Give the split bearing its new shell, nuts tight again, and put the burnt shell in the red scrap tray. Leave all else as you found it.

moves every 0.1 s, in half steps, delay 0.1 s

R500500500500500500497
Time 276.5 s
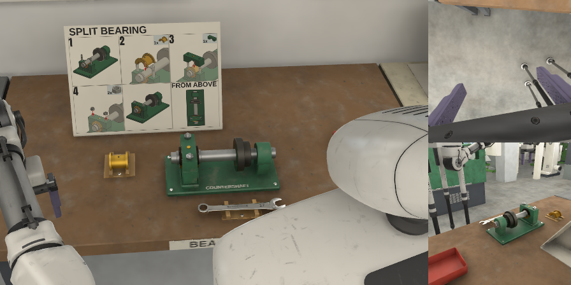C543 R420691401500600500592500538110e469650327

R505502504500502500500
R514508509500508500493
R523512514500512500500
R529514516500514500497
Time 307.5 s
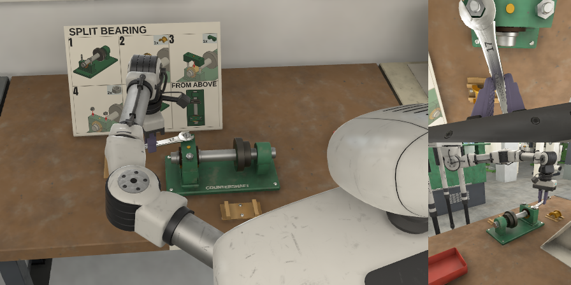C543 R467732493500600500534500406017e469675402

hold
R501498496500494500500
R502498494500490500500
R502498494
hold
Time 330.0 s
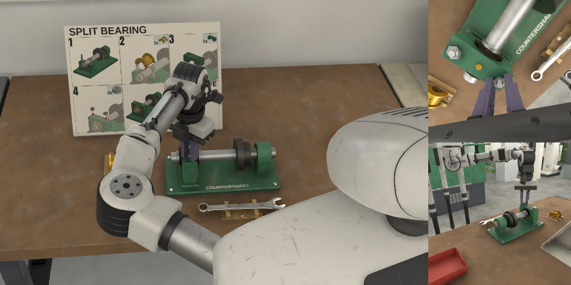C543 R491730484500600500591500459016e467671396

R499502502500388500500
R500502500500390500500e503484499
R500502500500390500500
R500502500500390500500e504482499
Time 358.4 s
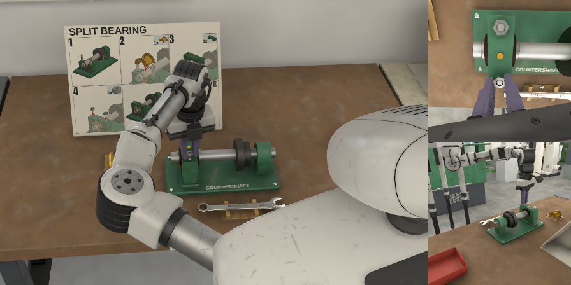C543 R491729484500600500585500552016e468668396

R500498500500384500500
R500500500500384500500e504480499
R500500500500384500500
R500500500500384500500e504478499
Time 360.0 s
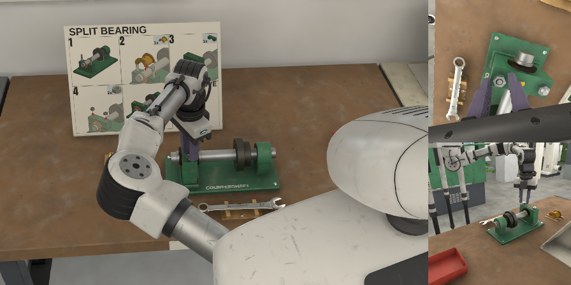C543 R491729484500600500451500587026e469661397

R500502500500616500500
R498498499500616500500e494516498
R498500499500616500500
R497500501500616500500e496514501
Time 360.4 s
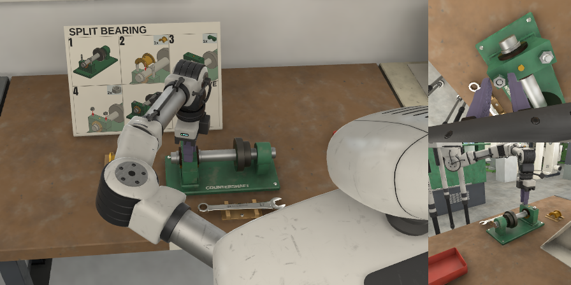C543 R491729484500600500528500596026e468665396

R500502500500616500500
R499500502500616500500e497512501
R500500500500616500500
R500500500500616500500e499512502
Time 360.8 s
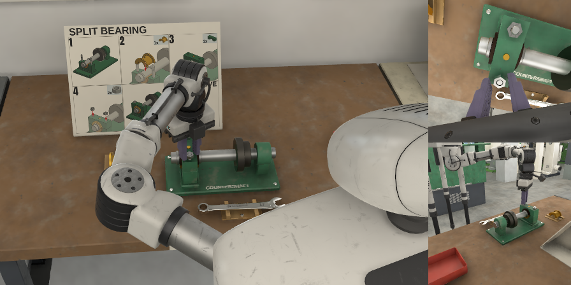C543 R491729484500600500593500537026e467669397

R503500499500616500500
R500500500500616500500e498510499
R500500500500616500500
R500502500500616500500e499510502
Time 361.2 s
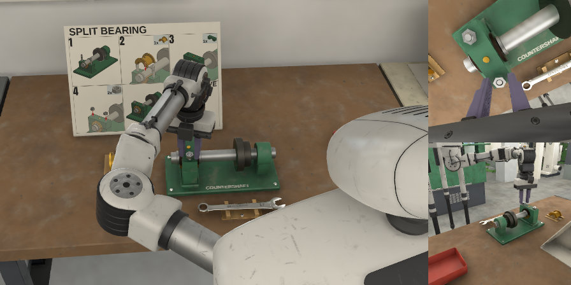C543 R491729484500600500595500468026e467671397

R502502501500616500500
R500500500500616500500e500508500
R500498500500616500500
R498500499500616500500e498508499
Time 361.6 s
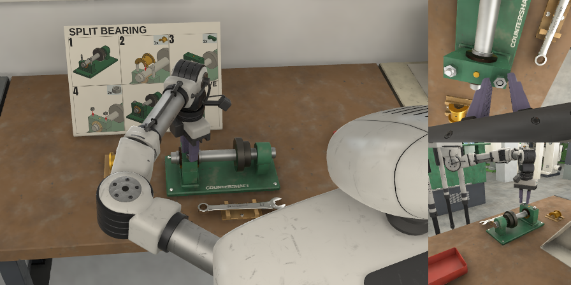C543 R491729484500600500543500410026e467673397

R500500500500616500500
R500500500502616501500e498506499
R502500501500618500500
R500498500500616500500e500504500
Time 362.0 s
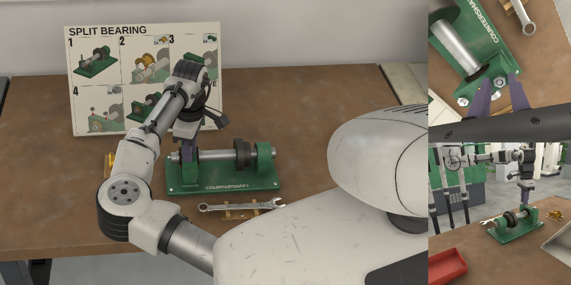C543 R491729484500600500465500406026e466675397

R500500500500616500500
R500500500500616500500e499504497
R500500500500592500500
R500500500500550500500
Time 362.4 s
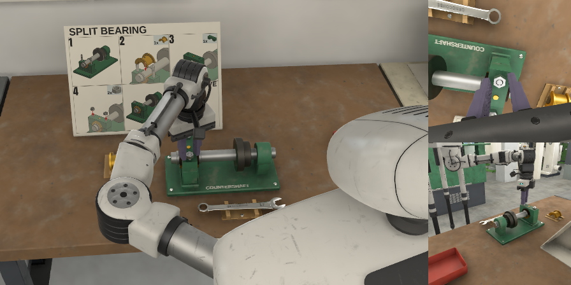C543 R491729484500600500405500470026e466677397

hold
hold
hold
R500500500500500500474
hold
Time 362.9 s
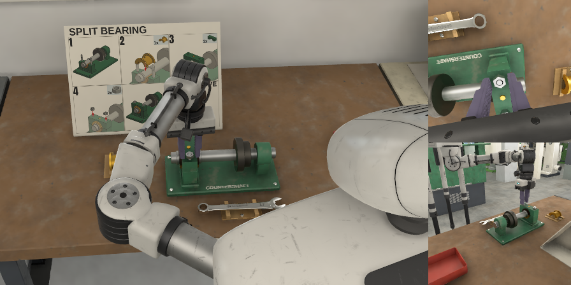C543 R491729484500600500402500482026e466677397

hold
hold
hold
hold
R500500500500476500500
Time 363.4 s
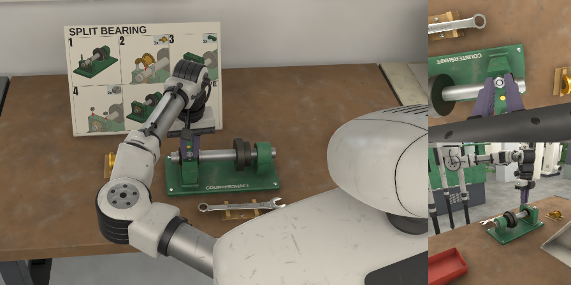C543 R491729484500600500402500482016e466677397

R500500500500432500500e500494500
R499500502500398500500
R499500502500386500500e501490498
R500500500500384500500
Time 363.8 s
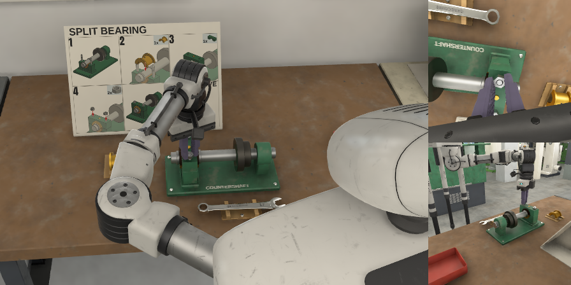C543 R491729484500600500422500438016e466676397

R500500500500384500500e501488498
R500500500500384500500
R500500500500384500500e501488498
R500500500500384500500
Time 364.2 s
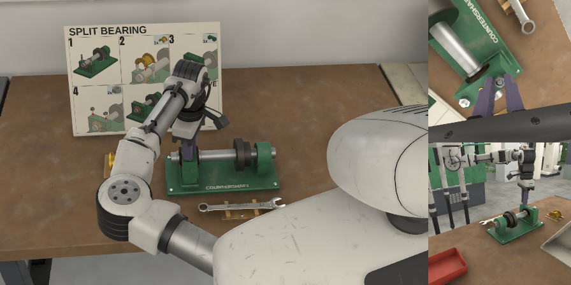C543 R491729484500600500481500402016e467675397

R500498500500384500500e501486498
R500500500500384500500
R498500499500384500500e503486499
R498502499500384500500
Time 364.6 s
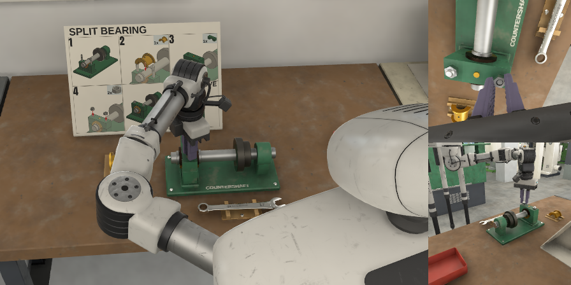C543 R491729484500600500565500424016e467672397

R500498500500384500500e503484499
R500498500500384500500
R500500500500384500500e502484501
R500502500500384500500
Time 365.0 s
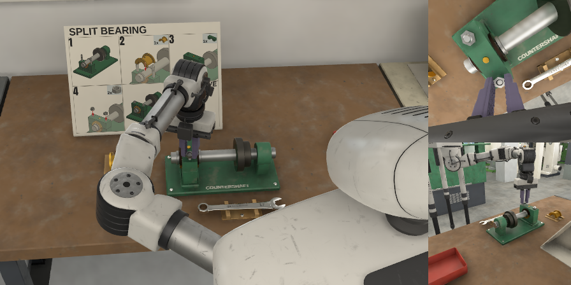C543 R491728484500600500599500484016e467670396

R500500500500384500500e504482499
R500500500500384500500
R500498500500384500500e504482499
R500498500500384500500
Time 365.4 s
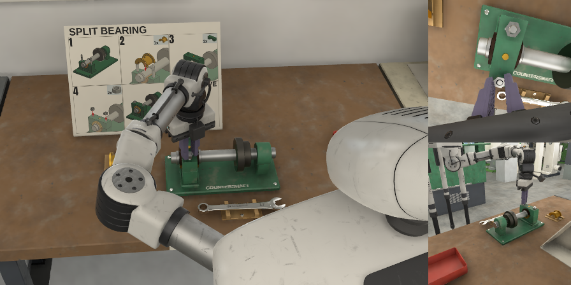C543 R491729484500600500573500568016e468667396

R500500500500384500500e504480499
R500500500500384500500
R500498500500382500500e504478499
R502498501500382500500
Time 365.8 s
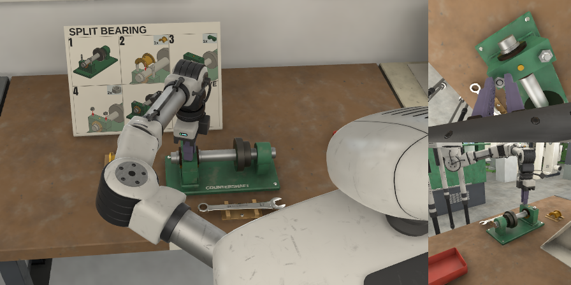C543 R491729484500600500512500599016e469664396

R502500501500384500500e506476500
R500502500500408500515
R499500502502452501510
R500500500500486500500
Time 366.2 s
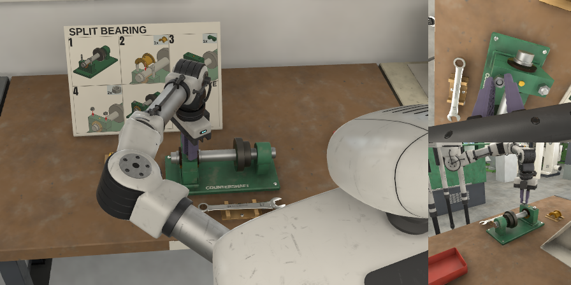C543 R491729484500600500436500577016e470660397

hold
hold
hold
R500500500500524500500
